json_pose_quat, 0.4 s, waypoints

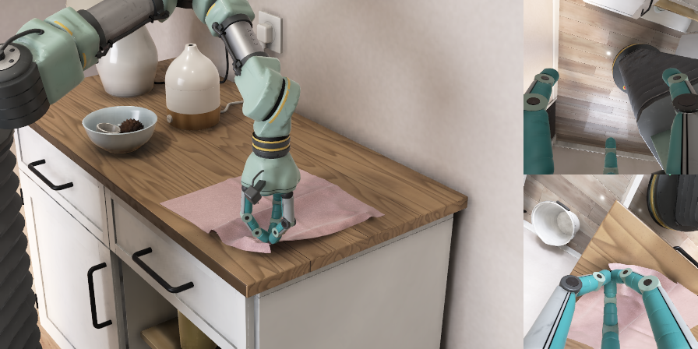R 159 -581 41, 0 0 -100, 64 77 0, 0, tips 0 -7 145, 7 3 145, -8 4 146. L 331 147 298, 0 0 -100, 0 -100 0, 142, tips 0 82 147, 71 -41 147, -71 -41 147. Camera -1073 -762 757, 89 14 -44, 15 -99 0
{"right": {"position": [0.159, -0.581, 0.041], "rotation": [0.002, -0.339, -0.941, -0.001], "gripper": 0.000, "thumb": [0.000, -0.007, 0.145], "index": [0.007, 0.003, 0.145], "middle": [-0.008, 0.004, 0.146]}, "left": {"position": [0.331, 0.147, 0.298], "rotation": [0.000, -1.000, 0.000, 0.001], "gripper": 0.142, "thumb": [0.000, 0.082, 0.147], "index": [0.071, -0.041, 0.147], "middle": [-0.071, -0.041, 0.147]}}

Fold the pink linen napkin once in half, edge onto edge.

{"right": {"position": [0.162, -0.576, 0.049], "rotation": [0.001, -0.341, -0.940, 0.000], "thumb": [0.000, -0.003, 0.143], "index": [0.001, 0.001, 0.141], "middle": [-0.002, 0.001, 0.142]}, "left": {"rotation": [0.000, -1.000, 0.000, 0.000]}}
